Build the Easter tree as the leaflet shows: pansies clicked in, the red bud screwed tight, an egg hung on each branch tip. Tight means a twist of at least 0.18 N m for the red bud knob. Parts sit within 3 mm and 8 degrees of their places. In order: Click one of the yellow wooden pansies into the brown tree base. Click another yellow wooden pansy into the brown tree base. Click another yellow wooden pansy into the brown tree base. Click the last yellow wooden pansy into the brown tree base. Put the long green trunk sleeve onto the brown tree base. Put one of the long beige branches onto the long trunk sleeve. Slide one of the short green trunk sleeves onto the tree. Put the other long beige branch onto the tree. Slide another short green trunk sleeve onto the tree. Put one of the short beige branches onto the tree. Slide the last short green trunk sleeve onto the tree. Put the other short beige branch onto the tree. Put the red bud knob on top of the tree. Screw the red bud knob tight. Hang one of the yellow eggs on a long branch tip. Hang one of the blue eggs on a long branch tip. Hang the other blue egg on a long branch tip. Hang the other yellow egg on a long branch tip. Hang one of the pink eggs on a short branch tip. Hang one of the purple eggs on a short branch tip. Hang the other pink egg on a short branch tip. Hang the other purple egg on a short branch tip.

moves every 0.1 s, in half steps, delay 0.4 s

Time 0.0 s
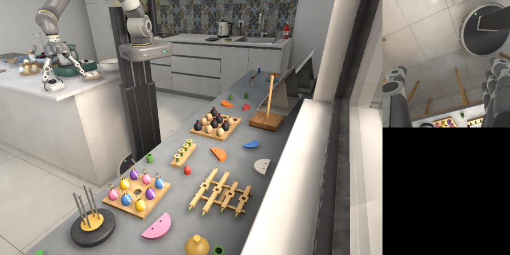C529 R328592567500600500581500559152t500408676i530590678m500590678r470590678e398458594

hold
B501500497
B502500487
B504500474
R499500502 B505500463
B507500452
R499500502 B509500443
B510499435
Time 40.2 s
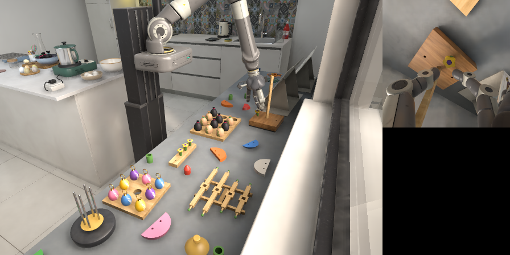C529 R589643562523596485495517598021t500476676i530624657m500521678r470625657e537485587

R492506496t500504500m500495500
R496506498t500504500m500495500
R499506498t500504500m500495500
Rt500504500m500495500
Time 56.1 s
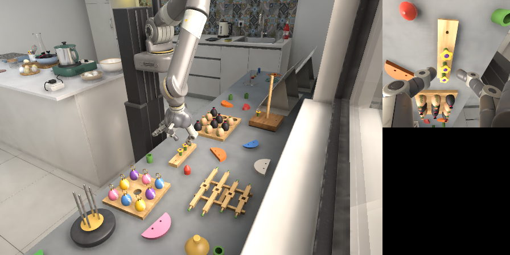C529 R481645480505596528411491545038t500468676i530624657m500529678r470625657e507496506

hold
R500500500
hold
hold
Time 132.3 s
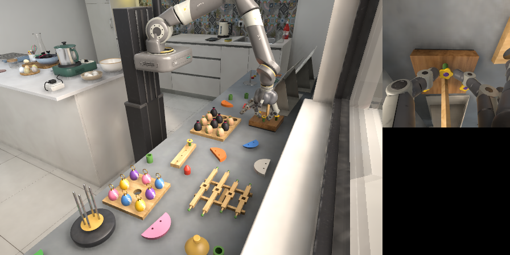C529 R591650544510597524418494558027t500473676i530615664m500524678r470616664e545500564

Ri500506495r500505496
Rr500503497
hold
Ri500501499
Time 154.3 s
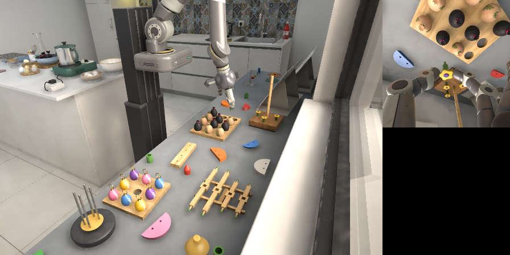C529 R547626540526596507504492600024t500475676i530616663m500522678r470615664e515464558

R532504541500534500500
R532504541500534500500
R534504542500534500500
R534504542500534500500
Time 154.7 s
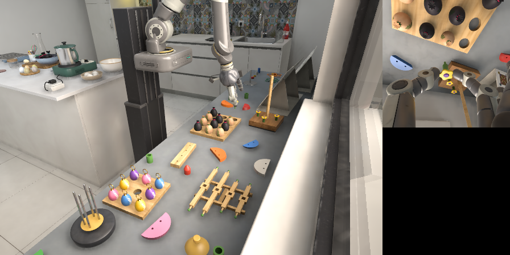C529 R553627548527596500527492596024t500475676i530616663m500522678r470615664e517465567

R532504541499534498500
R534504539499534498500
R530504537500534500500
R528506531500534500500
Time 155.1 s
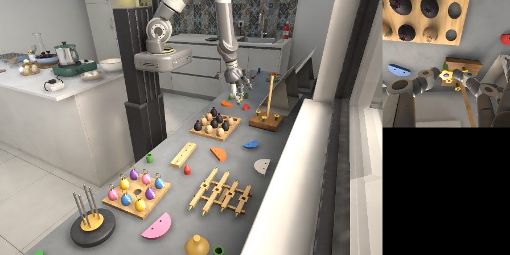C529 R560628557526596493552492585024t500475676i530616663m500522678r470615664e520466578

R526508528500534500500
R521512529500534500500
R519516526499534498500
R517520520499534498500
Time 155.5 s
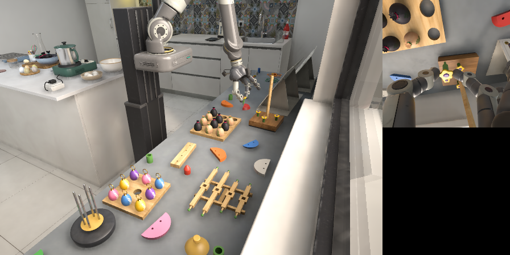C529 R568629565523596487573492568024t500475676i530616663m500522678r470615664e522469590

R516518515500534500500
R515516514500534500500
R515516514500532500500
R515516514500530500500
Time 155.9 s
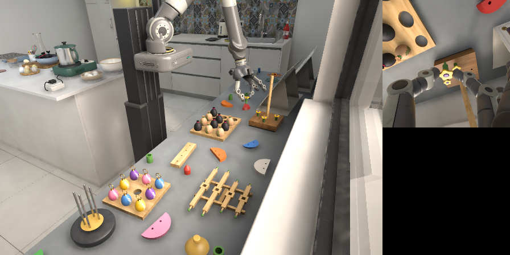C529 R572632571519596481588492546023t500475676i530616663m500522678r470615664e525475599

R514514512500526500500
R513512511499522498500
R509512508499520498500
R509510508500516500500
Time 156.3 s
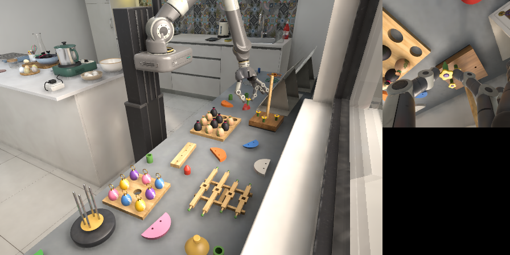C529 R576636574513596477597492522023t500475676i530616663m500522678r470615664e528480605

R506508505500514500500
R505506504502510499500
R502504503500506500500
R501502502500504500500
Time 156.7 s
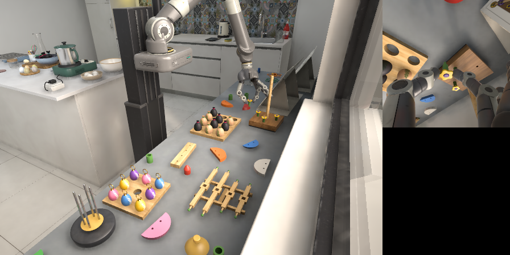C529 R578639576509596474600492504023t500475676i530616663m500522678r470615664e530484609

hold
R500500500500502500500
hold
hold
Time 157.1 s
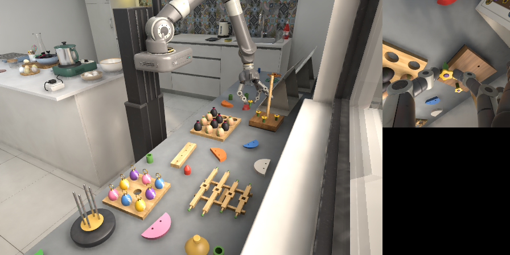C529 R579640577507596474600492497023t500475676i530616663m500522678r470615664e531486610

R503500498
R506500495500498500500
R512502493
R520502490500496500500
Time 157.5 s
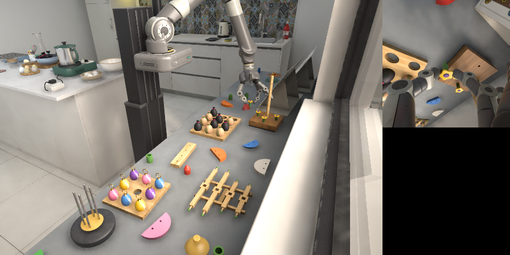C529 R579640577507596474600492496023t500475676i530616663m500522678r470615664e531486610

R529504486500494497500
R536506481500494497500
R537508480500494500500
R541506478500492500500
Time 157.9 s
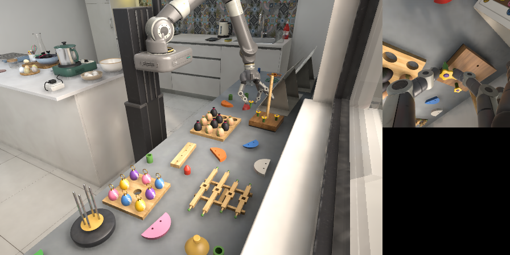C529 R581640576507596474600492497023t500475676i530616663m500522678r470615664e532487608

R542506479500492497500
R539506482500492497500
R537506486499492498500
R536506491500492500500
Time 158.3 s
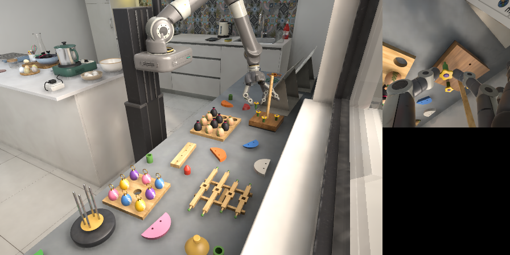C529 R589642572509596474600491502023t500475676i530616663m500522678r470615664e536490604

R530506493502492499500
R525506494502492499500
R522504493499494498500
R522504496499496498500
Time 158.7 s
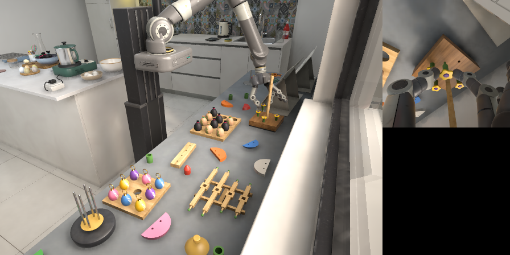C529 R599643568511596475599491509023t500475676i530616663m500522678r470615664e540494599

R516502498500496500500
R510502497
R508500497502498499500
R504500499
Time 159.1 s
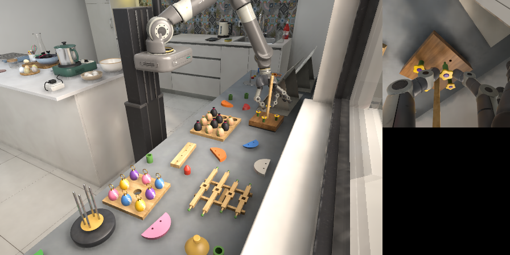C529 R604645567513596475599490514023t500475676i530616663m500522678r470615664e542496597

hold
R500500500
hold
hold
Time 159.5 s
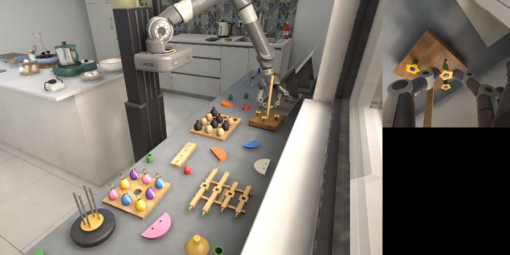C529 R606645566514596476598490516023t500475676i530616663m500522678r470615664e542497595

R500504500
R500506500
R500508500
R501506502
R501504502
hold
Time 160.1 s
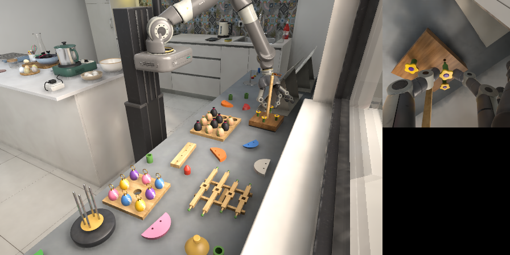C529 R606646566514596476598490516023t500475676i530616663m500522678r470615664e543497596

hold
hold
R499500498
hold
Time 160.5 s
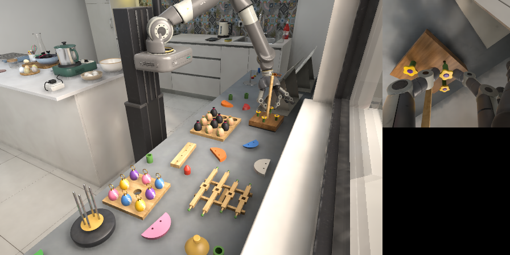C529 R607647567514596476598490516023t500475676i530616663m500522678r470615664e543498596

hold
hold
R498502501
hold
R499500498
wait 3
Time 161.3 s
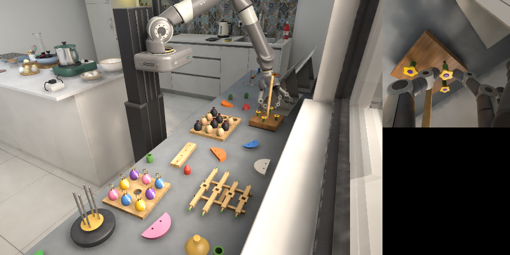C529 R606647567514596476598490516023t500475676i530616663m500522678r470615664e543498596

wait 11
R500502500
hold
R500504500
R500504500
hold
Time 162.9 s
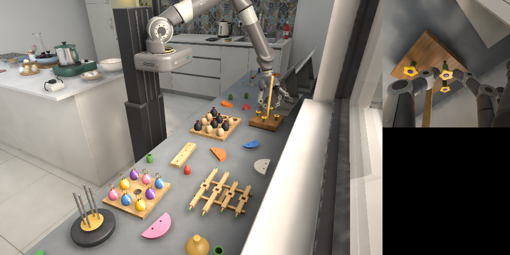C529 R606647566514596476598490516023t500475676i530616663m500522678r470615664e543498596

hold
hold
R498502501
R498506501
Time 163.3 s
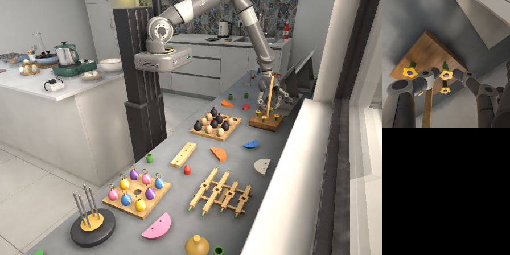C529 R606648566514596476598490516023t500475676i530616663m500522678r470615664e543499596

R500506500
R502506499
R500506500
R500504500
R500502500
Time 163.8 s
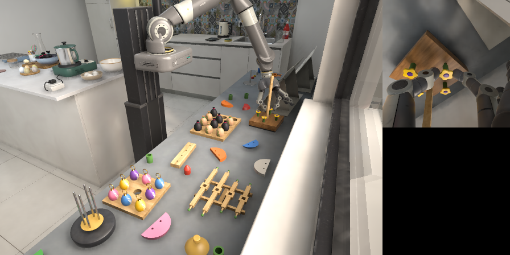C529 R606649567514596476598490516023t500475676i530616663m500522678r470615664e544500596

hold
hold
hold
Rt500501500m500499499
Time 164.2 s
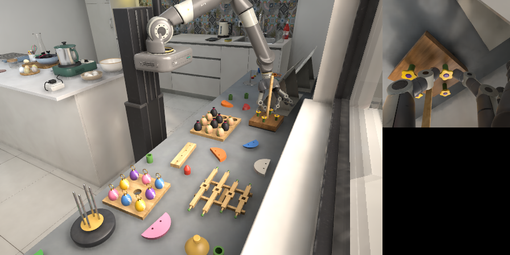C529 R606650567514596476598490516023t500475676i530616663m500522678r470615664e544501596

Rt500501500m500499500
Rt500498500m500502500
Rt500497500m500503500
Rt500496500m500503500
Ri500501499m500503500r500501499
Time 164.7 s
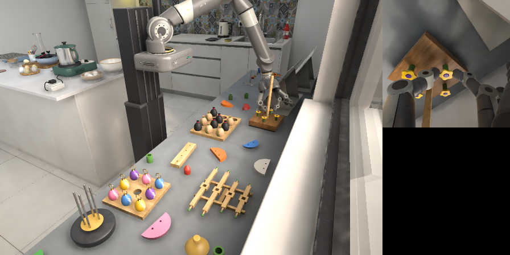C529 R606650566514596476598490516024t500475676i530616663m500523678r470615664e544501596

Ri500504497r500505496
Ri500506495m500501500r500507495
Ri500506495
Ri500505496r500505497
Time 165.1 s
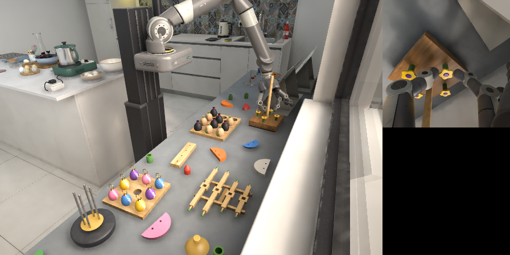C529 R606650566514596476598490516029t500473676i530616663m500525678r470615664e544501596

Rr500503498
hold
hold
R499494498
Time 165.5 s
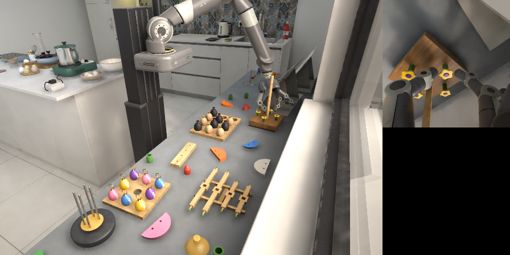C529 R606650566514596476598490516032t500471676i530624658m500527678r470623658e544501596

R499488498
R500482500
R502478499
R502478499498500501500
R500482500
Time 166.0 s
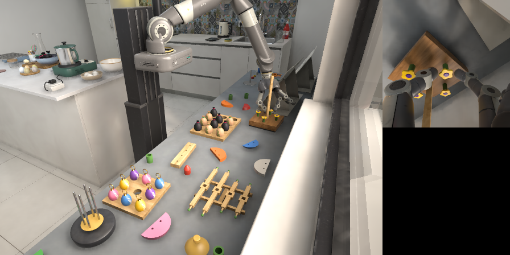C529 R606649566514596476598490516032t500471676i530624657m500527678r470625657e544500596

hold
R500496500
hold
hold
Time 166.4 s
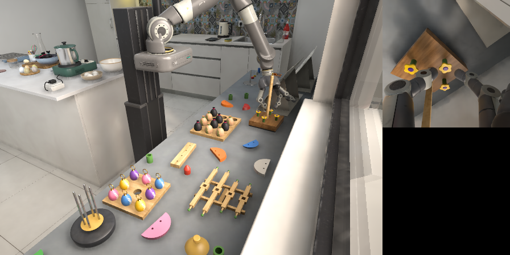C529 R606645566513596475598490516032t500471676i530624657m500527678r470625657e542496596

R497500500501500502500t500504500m500495500
R497502500501500504500t500505500
R498500497500500510500t500505500m500495500
R496500498498500514500t500505500m500495500
R496500498499500516500t500505500m500495500
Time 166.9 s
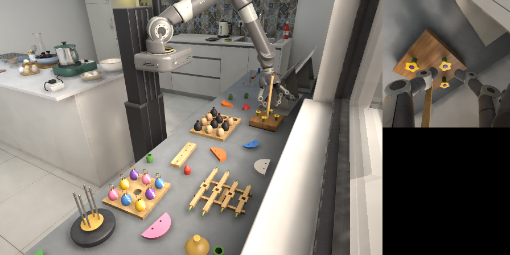C529 R606644566513596475598490516032t500471676i530624657m500527678r470625657e542496596

R496500498499500516500t500505500m500495500
R496504498499502513500t500505500m500495500
R497508500500502507500t500505500m500495500
R500506500t500505500m500495500
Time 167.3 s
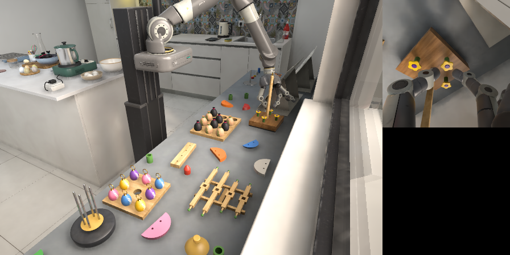C529 R605644566506597475599498516020t500477676i530624657m500520678r470625657e543498594

R500504500t500505500m500494500
R500504500t500505500m500494500
R500506500t500505500m500494500
R500508500t500505500
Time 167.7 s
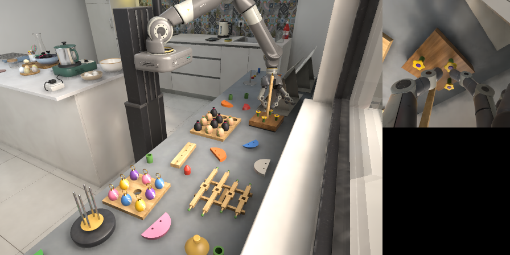C529 R605645566498597475599506515009t500482676i530624657m500515678r470625657e545501593

R498508501t500501499m500498499
R497510500t500506497i500497503m500490496r500498502
R497514500t500512495i500493506m500482492r500494505
R494514499t500516493i500493506m500477489r500491508
